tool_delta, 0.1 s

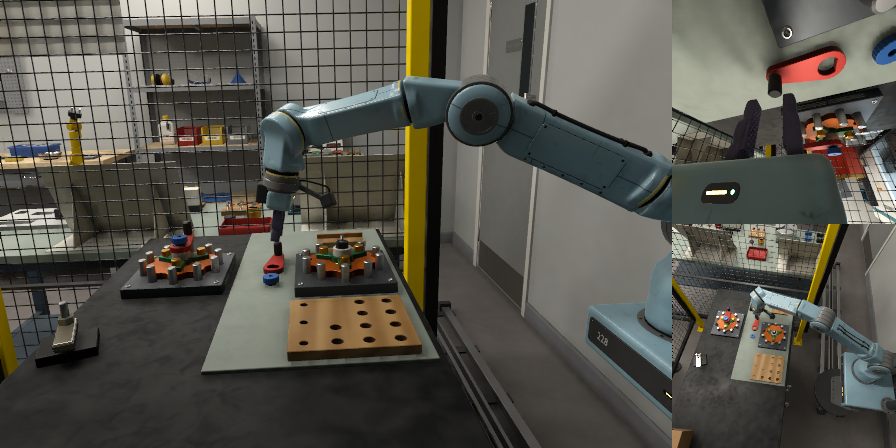R -120 263 882, -17 98 1, -4 0 -100, 27. Base. Camera 318, -1 27 96, 100 3 0

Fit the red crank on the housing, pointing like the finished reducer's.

R500500505 B500500500
